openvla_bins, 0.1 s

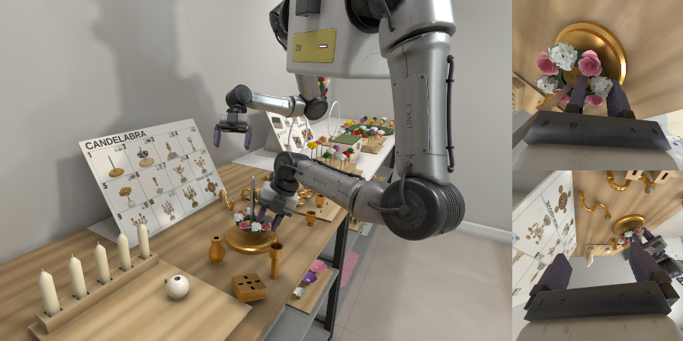R -83 -91 1034, -12 96 -25, 98 8 -17, 94. L 29 140 831, -37 87 34, 93 37 7, 34. Base. Camera 473, 2 -94 -34

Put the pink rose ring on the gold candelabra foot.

128 128 128 128 128 128 255 128 130 129 128 128 128 76 128 128 128
